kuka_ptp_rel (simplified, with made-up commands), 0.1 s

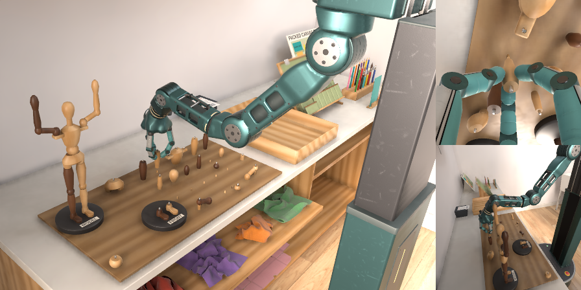R joints -6 34 69 -10 -64 -165, 630 36 86, 0 0 -100, -99 15 0, 14, tips 0 -13 152, 15 9 152, -13 8 152. Torso joints 704. Base. Camera -341 872 785, 57 -68 -46, -74 -67 6

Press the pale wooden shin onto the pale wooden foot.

PTP_REL {A1 -1.24, A2 -1.57, A3 5.48, A4 -1.28, A5 -4.21, A6 1.52}
GRIP(0.0)
